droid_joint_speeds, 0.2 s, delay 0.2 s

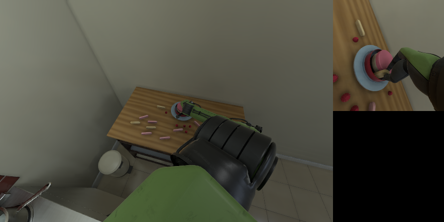R joints -19 46 98 -58 44, 368 -509 985, -12 -34 -93, 89 -46 5, 2, tips 14 34 125, 16 59 126, 7 43 74, -10 40 66. Torso joints 944. Base. Camera 102 -49 1689, 42 -40 -82, -68 -73 0

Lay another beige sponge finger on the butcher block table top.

[-0.26, 0.40, 0.59, -0.39, 0.40, 1.00, 0.000, -0.005, 0.001, 0.000, 0.000, -0.001, 0.000, 0.001, -0.008, 0.000, 0.000, -0.008, 0.000, 0.000, 0.000, 0.00]
